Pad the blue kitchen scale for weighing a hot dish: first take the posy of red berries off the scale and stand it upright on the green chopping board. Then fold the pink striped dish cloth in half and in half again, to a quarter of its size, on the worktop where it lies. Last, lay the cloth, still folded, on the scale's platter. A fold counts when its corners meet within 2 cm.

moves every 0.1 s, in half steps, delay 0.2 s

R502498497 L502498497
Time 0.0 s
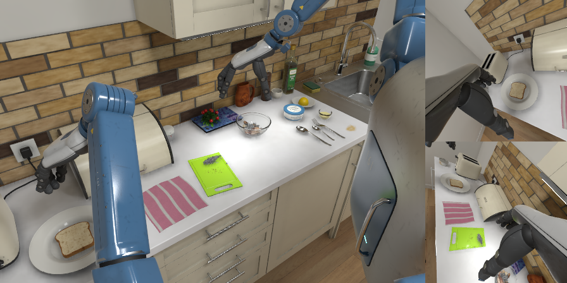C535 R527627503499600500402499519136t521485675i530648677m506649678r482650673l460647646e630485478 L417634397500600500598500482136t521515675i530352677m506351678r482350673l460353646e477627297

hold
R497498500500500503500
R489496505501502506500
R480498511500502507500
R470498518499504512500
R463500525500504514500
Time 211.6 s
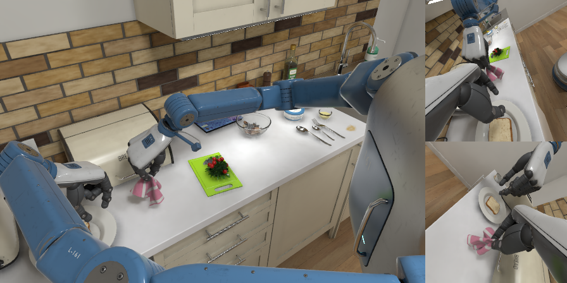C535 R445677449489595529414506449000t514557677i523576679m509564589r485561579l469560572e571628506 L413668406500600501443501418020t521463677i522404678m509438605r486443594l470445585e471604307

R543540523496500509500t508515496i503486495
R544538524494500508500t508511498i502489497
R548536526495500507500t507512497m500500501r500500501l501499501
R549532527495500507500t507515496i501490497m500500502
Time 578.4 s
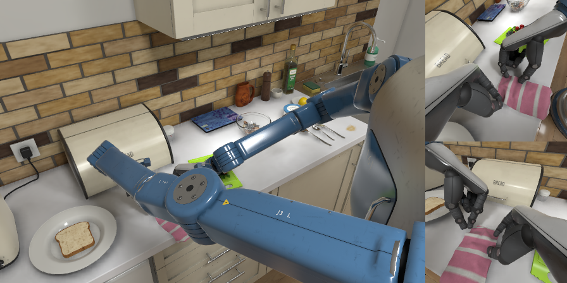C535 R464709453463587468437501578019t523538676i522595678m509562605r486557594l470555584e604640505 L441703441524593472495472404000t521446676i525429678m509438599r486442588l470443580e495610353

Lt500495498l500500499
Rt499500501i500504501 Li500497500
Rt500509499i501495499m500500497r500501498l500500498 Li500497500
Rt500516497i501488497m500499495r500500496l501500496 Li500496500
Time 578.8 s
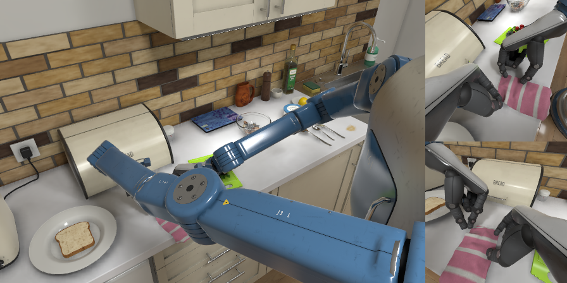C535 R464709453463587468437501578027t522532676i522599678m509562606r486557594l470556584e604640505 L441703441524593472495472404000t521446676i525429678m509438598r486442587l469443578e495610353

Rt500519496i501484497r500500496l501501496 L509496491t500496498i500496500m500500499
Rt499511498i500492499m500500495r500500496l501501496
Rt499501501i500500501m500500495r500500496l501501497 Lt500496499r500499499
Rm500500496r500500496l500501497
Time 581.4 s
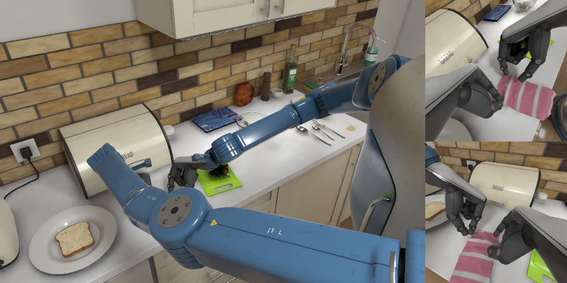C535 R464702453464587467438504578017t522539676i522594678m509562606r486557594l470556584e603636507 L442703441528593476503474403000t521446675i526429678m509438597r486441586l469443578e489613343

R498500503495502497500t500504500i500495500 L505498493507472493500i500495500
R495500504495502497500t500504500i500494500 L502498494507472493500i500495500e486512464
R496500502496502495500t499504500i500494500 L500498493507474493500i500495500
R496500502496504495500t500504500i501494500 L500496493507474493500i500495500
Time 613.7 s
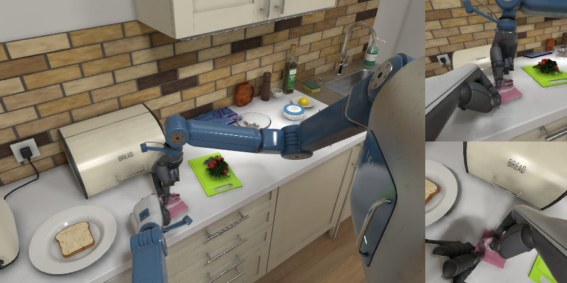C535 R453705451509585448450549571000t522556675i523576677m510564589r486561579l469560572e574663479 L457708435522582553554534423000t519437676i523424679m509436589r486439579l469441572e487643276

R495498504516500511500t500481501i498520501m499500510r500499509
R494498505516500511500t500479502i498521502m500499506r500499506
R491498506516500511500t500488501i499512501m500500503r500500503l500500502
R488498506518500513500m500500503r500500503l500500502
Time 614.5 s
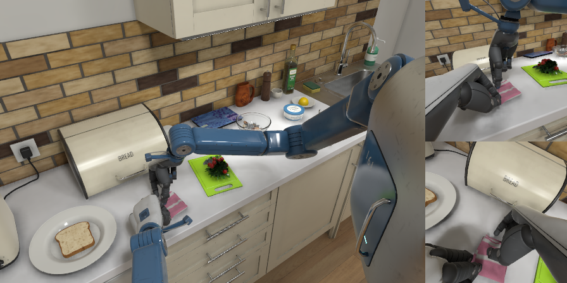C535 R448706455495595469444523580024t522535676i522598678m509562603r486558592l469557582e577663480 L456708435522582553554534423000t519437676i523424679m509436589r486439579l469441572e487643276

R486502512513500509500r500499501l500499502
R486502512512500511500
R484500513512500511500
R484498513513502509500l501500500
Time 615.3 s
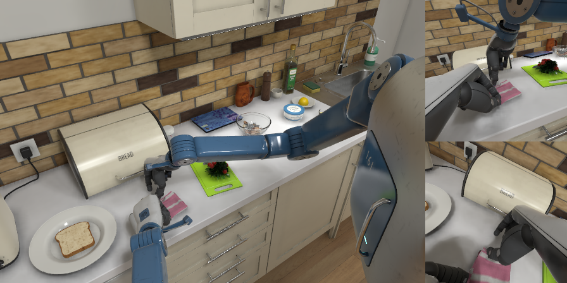C535 R441706462482598487443501582023t522536676i522598678m509562605r486557594l470556584e578664479 L456708435522582553554534423000t519437676i523424679m509436589r486439579l469441572e487643276

R497456508503500502500e487490508
R498472503
hold
R502498497500500500500
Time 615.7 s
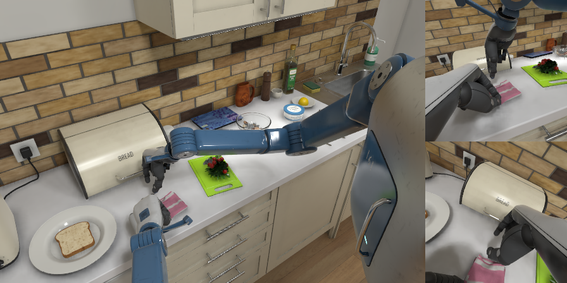C535 R440697464480597490443497582023t522536676i522598678m509562605r486557594l470556584e577661482 L457708435522582553554534423000t519437676i523424679m509436589r486439579l469441572e487643276

hold
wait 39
L502488494
L500470490
L495456487497500500500
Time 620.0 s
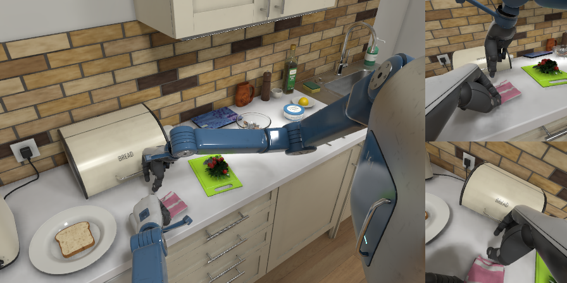C535 R440697464480597490443497582023t522536676i522598678m509562605r486557594l470556584e576661482 L457708435522582553554534423000t519437676i523424679m509436589r486439579l469441572e487643276

R503496495 L487450484494500501500
R516494487503500495500 L466454476484500501500e464446502
R531492477505500489500 L444456473474498502500e454426514
R541490470506500485500 L429460469464496502500t503498499i501506498m500501501r500500501
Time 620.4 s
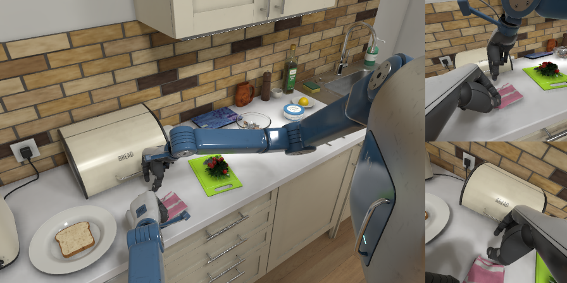C535 R440697464480597490443497582023t522536676i522598678m509562605r486557594l470556584e577661482 L455702432521583551555533423000t518438676i523425679m509436589r486439579l469441572e485642273

R546490466507500483500 L425462467462496502500t503500499i501504498m500501503r500501502l501501502
R548490463508500481500 L425462467463498504500i501504499m500501506r500502504l501502504
R548490463508500481500 L428462467466498503500t503496498i502506498m500500501r500500501l501500501
R543490467507500483500 L442468471472498502500t502498499i501504499m500500501r500500501l501500501
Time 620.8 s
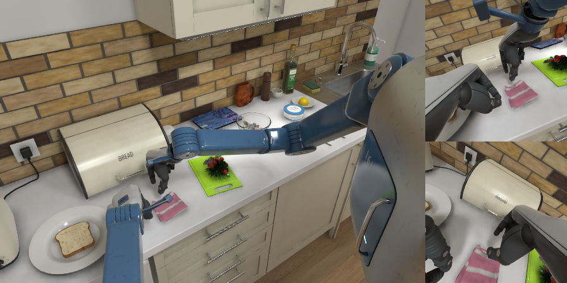C535 R448696459488599493443499582023t522536676i522598678m509562605r486557594l470556584e576661482 L441695426520592533556517419000t518441676i523425679m509437590r486440581l469441573e477627276

R537492472506500485500 L459478478479498502500m500500501r500500501l501500501
R523492482 L479488488486498502500m500501503r500501502l501501502e489472526
Lr500501502
L501496498499500502500m500500502l500501501
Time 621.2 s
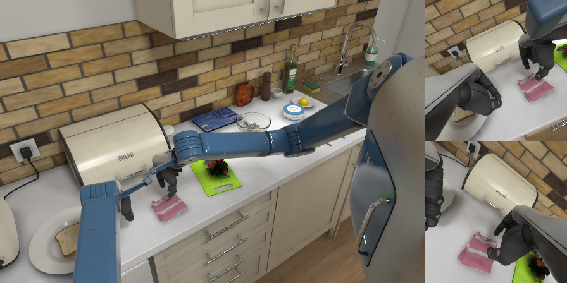C535 R457694453498600499443500582023t522536676i522598678m509562605r486557594l470556584e574662480 L429689420519597515557502418000t519442676i524425679m509437593r486440583l469442576e472615281

Lm500500501r500500501l500500501
Lm500500501
R502498497501504498500 L504498488502500501500i501503499
R503502495501514498500e480502486 L507498469507500505500
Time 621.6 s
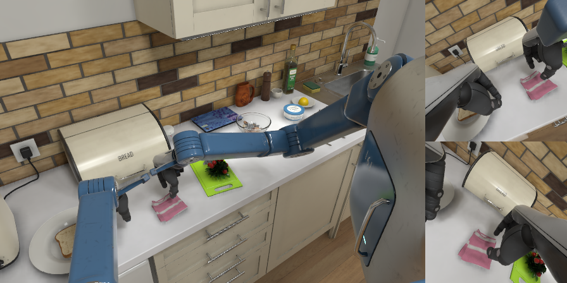C535 R458694453500600499443501582023t522536676i522598678m509562605r486557594l470556584e574662480 L428689419518598513558500418000t519442676i524425679m509437596r486441585l469443577e471613282

R503504492500524500500 L507498444510500507500t502498499l501500500
R502506490500534500500 L510498424513500509500
R502504490500536500500 L511498422516500509500i500502499
R501504491501532498500 L509500431514500508500
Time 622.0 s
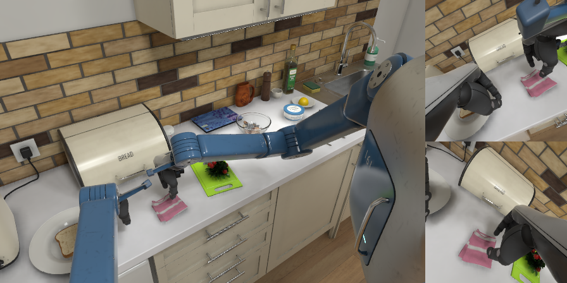C535 R458695452500600499450501587023t522536676i522598678m509562605r486557594l470556584e571663478 L428689414515598516558504418000t520442676i525425679m509438596r486441586l469443578e472614275

R500504493501528498500e458484497 L509500443511500505500e518510437
R497502490500524500500e444430556 L508500454509500504500
R499500494500520500500e434386593 L506500467
R503500502500518497500e440388582 L505500479503502502500
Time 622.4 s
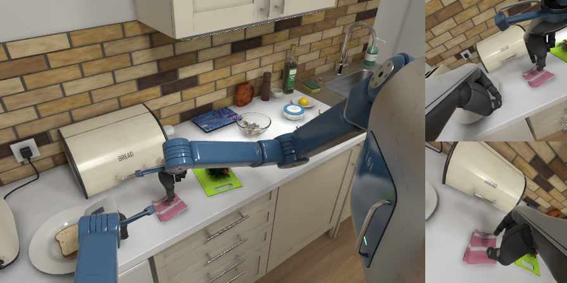C535 R458696450500600498471502596023t522536676i522598678m509562605r486557594l470556584e566665472 L429689401509596525557516419000t520442675i525425679m509438596r486441586l470443578e476618257

R507500505498516496500e453416550 L505498486502502501500
R506500499497514498500e460440528 L505498482502500501500
R503498495497516498500e461444521 L505498482504500501500
R503500492497524498500e446430518 L505498486
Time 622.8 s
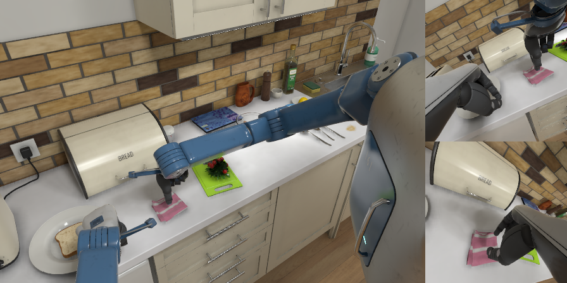C535 R458697450499600500484500599023t522536676i522598678m509562605r486557594l470556584e556646487 L430689396507596528556520420000t520442675i525425679m509438596r486441586l470443578e478619251

R502502494497534498500e435420513
R502504494497538498500e431420505
R502506494498540496500e435432496
R503504492498542496500e442448486
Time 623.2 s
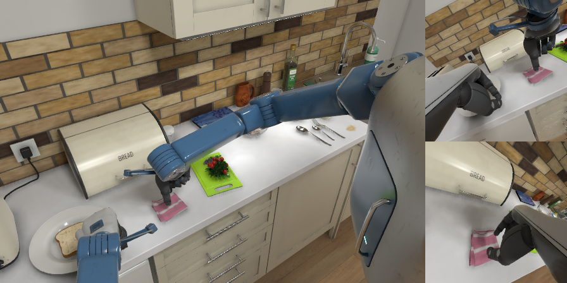C535 R458698449499600499500501600023t522536676i522598678m509562605r486557594l470556584e547633491 L430689394506595530556521420000t520442675i525425679m509438596r486441586l470443578e479619248

R504504491500540497500e448458480
R503502492500534497500e459470481
R503500492498524499500e469478485
R502500494498514499500 Lt501498499
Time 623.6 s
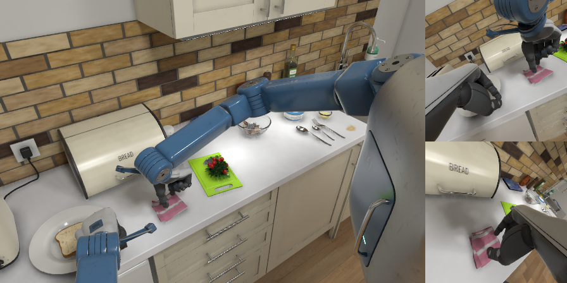C535 R459700448499600499528501596023t522536676i522598678m509562605r486557594l470556584e537622490 L430689394506595530556521420000t520442675i525425679m509438596r486441586l470443578e479619248

R502498497
hold
hold
hold
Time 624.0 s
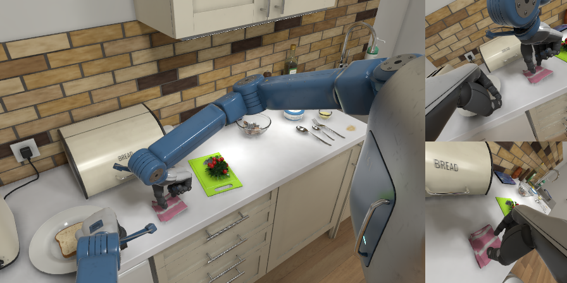C535 R459701447499600499539501592023t522536676i522598678m509562605r486557594l470556584e533619489 L430689394506595530556521420000t520442675i525425678m509438596r486441586l470443578e479619248

hold
hold
L503498500
hold
hold
R503498500 L503498500
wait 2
R501508498
R501518498
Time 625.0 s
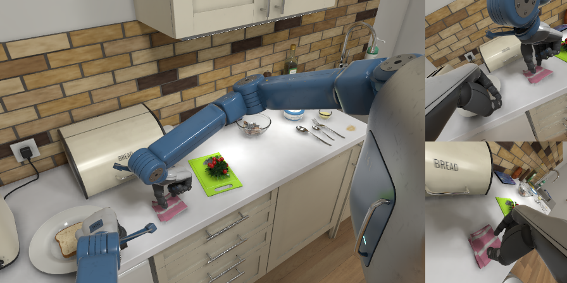C535 R459700448499600499539501592023t522536676i522598678m509562605r486557594l470556584e534619489 L430689394506595530556521420000t520442675i525425678m509438596r486441586l470443578e479619248

R503526500
R503524500500500500500
R504520498
R502516497
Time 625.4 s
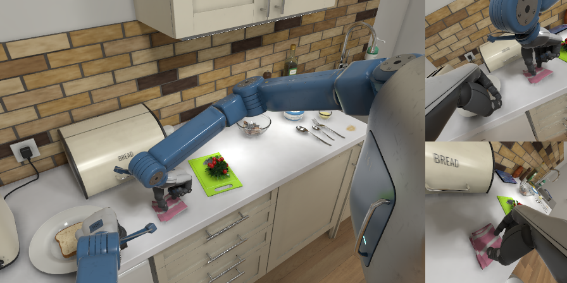C535 R459704448500600499539501592023t522536676i522598678m509562605r486557594l470556584e534620488 L430689394506595530556521420000t520442675i525425678m509438596r486441586l470443578e479619248

R501512498
R501512498
Rt500503500i500497500r500500499
Rt500508499i501493499m500500497r500500496l500500497
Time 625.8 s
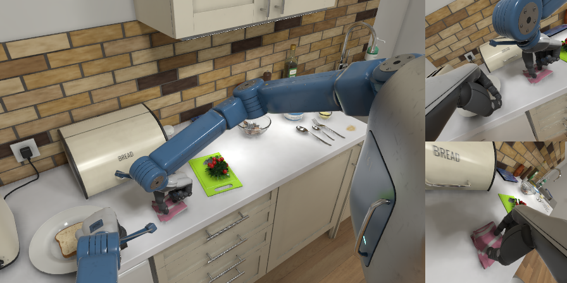C535 R459708448500600499539501592022t522536676i522598678m509562605r486557594l470556584e534622487 L430689394506595530556521420000t520442675i525425678m509438596r486441586l470443578e479619248

Rt500513497i501488497m500500495l501500496
R502506497t500509498i501491498r500500496l501501496
Rt500502500i500498500m500500495r500500496l501501496
Rt500497501i499503501m500500496r500500496
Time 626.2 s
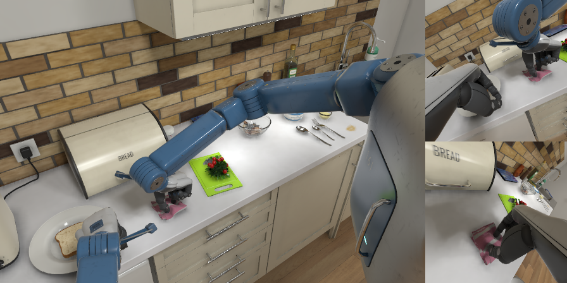C535 R459708448500600499539501592008t522546675i523589676m509562601r486557590l470556581e534622487 L430689394506595530556521420000t520442675i525425678m509438596r486441586l470443578e479619248

Rt500496501i499503501m500500496r500501496l500501497
Rt500497501m500501497
Rt500497501i499504502m500500499r499502499
Rm500500502r499501501l501500501
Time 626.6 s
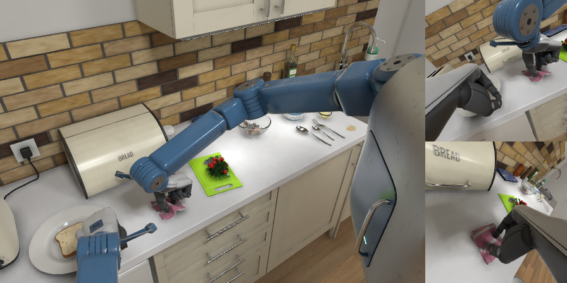C535 R459708448500600499539501592008t522545675i522588676m509562595r486557585l470557577e534623487 L430689394506595530556521420000t520442675i525425678m509438596r486441586l470443578e479619248

Rt500496501i499505502r500500502l501499502
Rt500492501i499509501m500500503r500500503l500499502
Rt500488501i499513501m499501505r500498505l500500504
Rt500489500i499513501m499501506r500498505l500500504
Rt500490500i499512501m500500503r500499504l500500504
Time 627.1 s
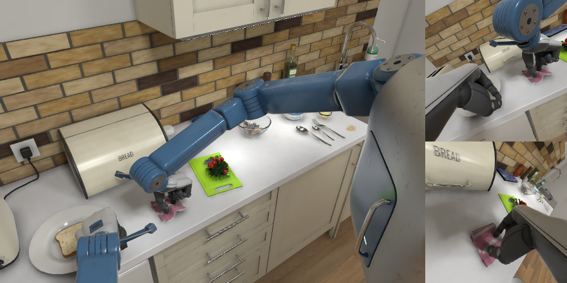C535 R458708448499600499539501592016t522539676i522591677m509562598r486558588l470557579e534622487 L430689394506595530556521420000t520442675i525425678m509438596r486441586l470443578e479619248

Rt500493500i499511501m500500503r500500503
Rr500501502l500499502
Ri499510502m500500502
Rt500497501m500499502l501499501
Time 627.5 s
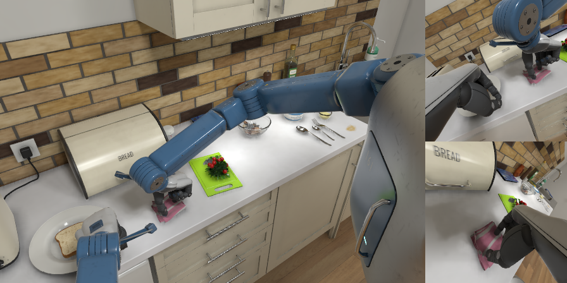C535 R458708448500600499539501592031t521529676i522600677m509563603r486556593l469557583e534623487 L430689394506595530556521420000t520442675i525425678m509438596r486441586l470443578e479619248

Ri499509502 L503498500
R504506501498496499500t500499501
R504508501498490499500i499507501
R504508501497482500500t500499500
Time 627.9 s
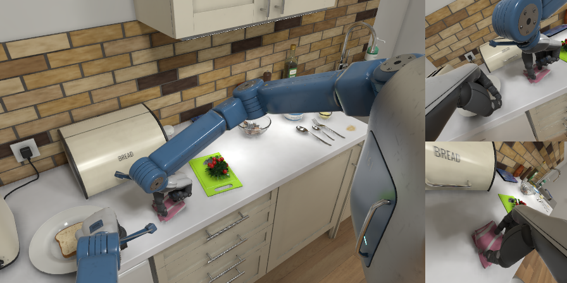C535 R458708448500600500539500592033t521528677i521603678m509562606r486557594l470556585e533622487 L430689394506595530556521420000t520442675i525425678m509438596r486441586l470443578e479619248

R503506500497476500500
R503506500499470502500t500499500e507486515
R503506500499464502500t499499500
R503506500497460500500i500504500
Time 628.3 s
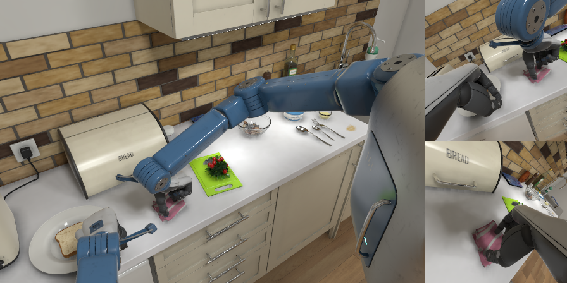C535 R459708448501600500527500596033t522529677i521605679m509562606r486557594l470556585e534621488 L430689394506595530556521420000t520442675i525425678m509438596r486441586l470443578e479619248

R503506500497458500500i500503500
R503506500496460502500i501501500
R503506500496460502500t500504499i501494499m500500499r500500499e520480524
R504506498497460500500t501511498i502487498m500500496r500500496l500501497
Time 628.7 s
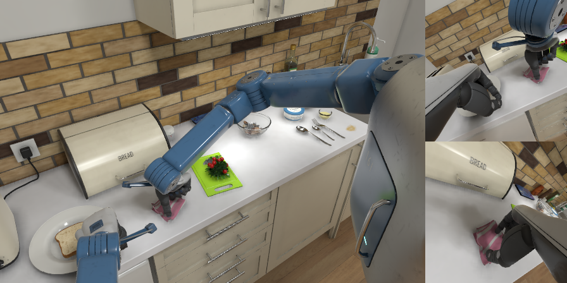C535 R459708448501600500500500600034t521529677i520607678m509562606r486557594l470555585e537618492 L430689394506595530556521420000t520442675i525425678m509438596r486441586l470443578e479619248

R502504497499458502500t501517497i502481497m500499495l501500496
R502504497499458502500t501516497i502483497m500500495r500500496l501501496
R504502498499460502500t501508499i501492499m500500495r500500496l501501496
R504500498497460500500t500500501i500500501m500500496r500500496e524480524
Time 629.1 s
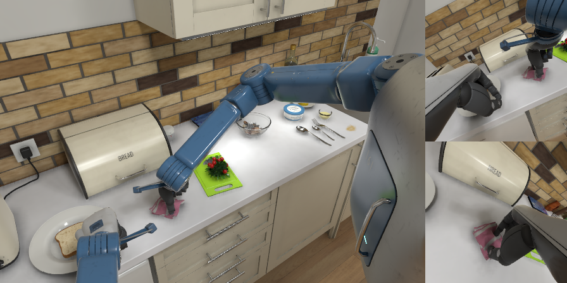C535 R459709448501600500472500596012t522543674i523591676m509561601r486557590l470556581e541614497 L430689394506595530556521420000t520442675i525425678m509438596r486441586l470443578e479619248

R504498498497460500500t499496502i499503502m500500496r500501496l500501497
R504500498499458502500i499503502m500500496r500501496l500501497
R504500498498460503500m500501497l500501497
R504502498498460503500t499498501i499502501m500501499r499502499l500500499
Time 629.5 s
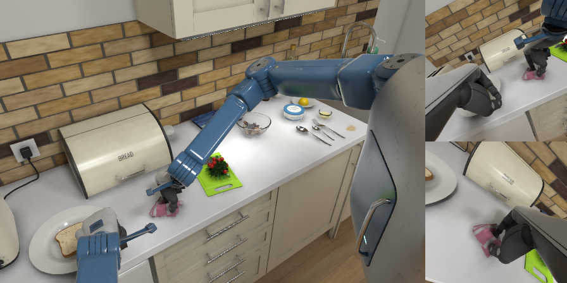C535 R459709448502600500447501585008t522546675i523588676m509561595r486557585l470558577e545610502 L430689394506595530556521420000t520442675i525425678m509438596r486441586l470443578e479619248

R503502500499460502500i499502501m500501502r499501502l500499502e526478523
R504500498499460502500m500500504r499500503l501499503
R504502498497460500500m500500505r500499504l501499504
R504502498497460500500m499500505r500500504l501499503
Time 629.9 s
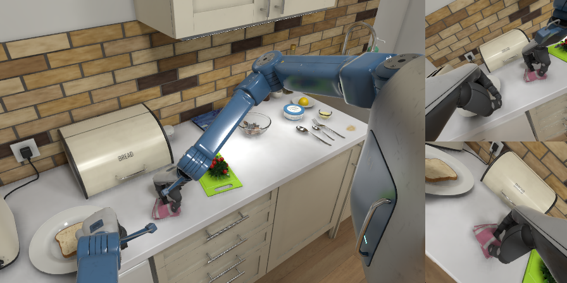C535 R459709448501600500426501567010t522544676i522589677m509562594r486559585l469557576e551606507 L430689394506595530556521420000t520442675i525425678m509438596r486441586l470443578e479619248

R504502498499458502500t500499501m499500504r500500503l500499503
R504502498499460502500i500501501m500500503r500500502
R504500498497462500500m500500503r500500502l500500502
R503502500497468500500e513484509
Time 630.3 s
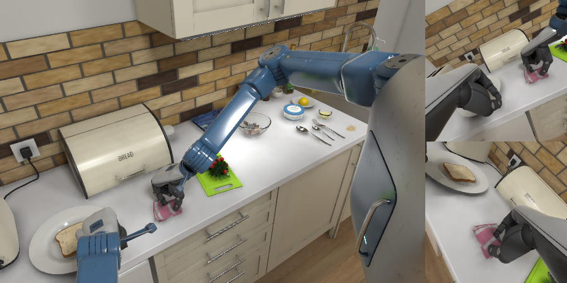C535 R459709448501600500410501544011t522543676i522590677m509562600r486558589l470556581e557603511 L430689394506595530556521420000t520442675i525425678m509438596r486441586l470443578e479619248

R503502500499474502500t500501500i500499500
R504502498499484502500m500500501r500499501
R504502498
Rl501500501
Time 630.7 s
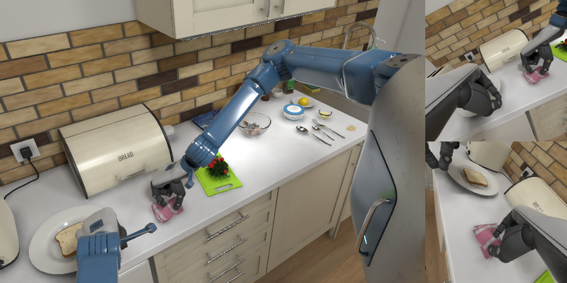C535 R459709448501600500403501524011t522543677i522590678m509561602r486558591l469556582e561599513 L430689394506595530556521420000t520442675i525425678m509438596r486441586l470443578e479619248

Rt499500500
hold
R502498497
R502480497
R502460497
R504446498m500500501
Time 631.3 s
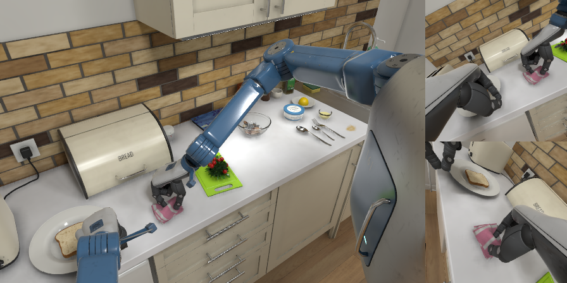C535 R459709448501600500403501523010t522544677i522590678m509561603r486557592l470556583e562599514 L430689394506595530556521420000t520442675i525425678m509438596r486441586l470443578e479619248

R506448499501506498500t500498500i500502500m500501503r500500502l500499502
R507458500505518496500t500494500i499505500e479484495
R507468500510528492500t500491500i499508500l500500501
R508476499513534492500t500489500i499510500
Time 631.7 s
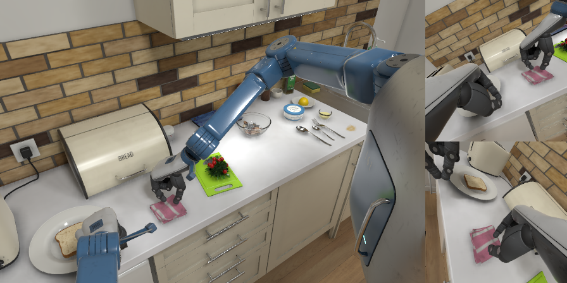C535 R459700448501600500403501524011t521543677i522590678m509561604r486557592l470556584e564596515 L430689394506595530556521420000t520442675i525425678m509438596r486441586l470443578e479619248

R507476500514538490500t500492500i500508500
R509474501514538490500
R510476502514536490500
R509480501513530492500
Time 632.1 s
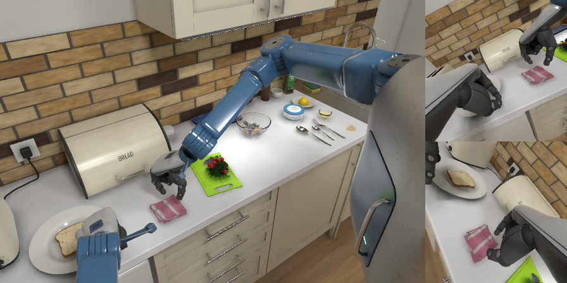C535 R461695449505600506411502545029t521532677i521601678m509562606r486557594l470556585e557595513 L430689394506595530556521420000t520442675i525425678m509438596r486441586l470443578e479619248

R507486500509522494500
hold
R504496498504504498500
hold
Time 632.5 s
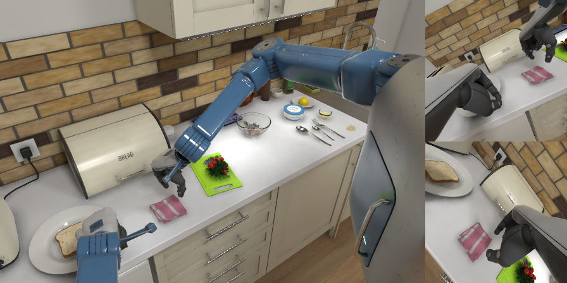C535 R463691451511599511422502563031t521530677i522603678m509562606r486557594l470556585e550596509 L430689394506595530556521420000t520442675i525425678m509438596r486441586l470443578e479619248

hold
R501500498t500501500i500499500
R498504496499502502500t500505500i500496500
R496512492498504503500t500506500i500495500
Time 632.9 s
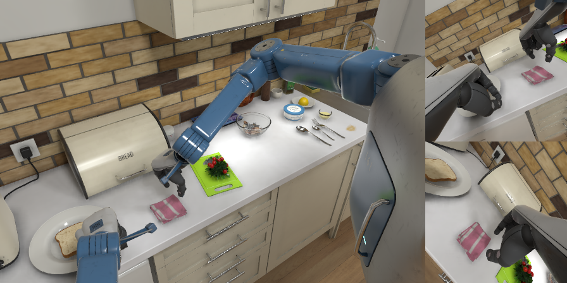C535 R463690451512599512424501564031t521530677i522603678m509562606r486557594l470556585e549596508 L430689394506595530556521420000t520442675i525425678m509438596r486441586l470443578e479619248

R494514491497504505500i500495500e490506493
R495516489495504507500t500504500i500495500
R494514491497504508500t500504500i500495500
R495518489495506507500t500504500i500494500
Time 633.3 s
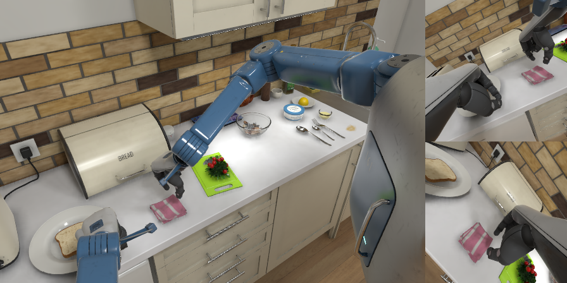C535 R462693450511599510425501566023t521536677i522598678m509562605r486557594l470556585e548597507 L430689394506595530556521420000t520442675i525425678m509438596r486441586l470443578e479619248

R492516490495506507500t500504500i500494500
R495518489495506507500t500504500i500494500
R495518489497504508500t500504500i500494500
R495516489496504509500t500504500i500494500
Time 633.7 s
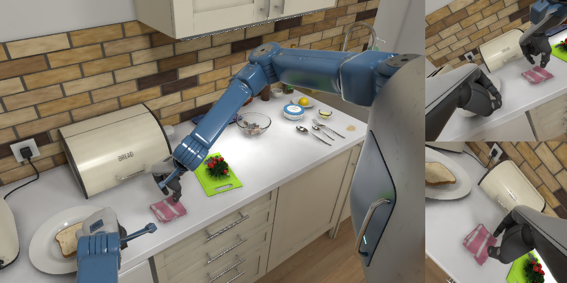C535 R460697448507600507427500569015t521541677i522591678m509562605r486557594l470556585e548599507 L430689394506595530556521420000t520442675i525425678m509438596r486441586l470443578e479619248

R494516491495504507500t500504500i501494500
R496516492495506507500t500504500i501494500
R494514491498506506500t500504500i501494500
R496514492498504506500t500504500i501494500
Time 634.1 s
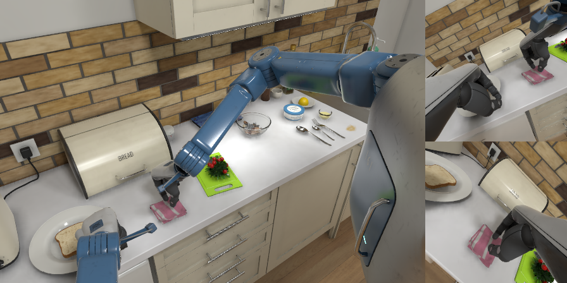C535 R458701446502600504429499571006t522546677i522583679m509562605r486557594l470556585e548602506 L430689394506595530556521420000t520442675i525425678m509438596r486441586l470443578e479619248

R497514493498502503500t500505500i501494500
R500514497t499505500e492504494
R502516497t500505500i500497499
R502516497t500505500
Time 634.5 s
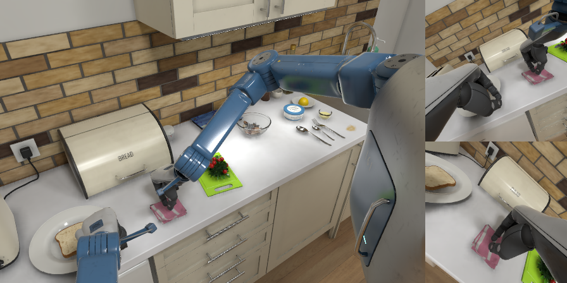C535 R457704445499600502432498573000t522551677i524576679m509562605r486557594l470556585e548605505 L430689394506595530556521420000t520442675i525425678m509438596r486441586l470443578e479619248

R504516498t500505500
R501514498t500505500i500497500
R503510500t500506500i501495499
Rt500507499
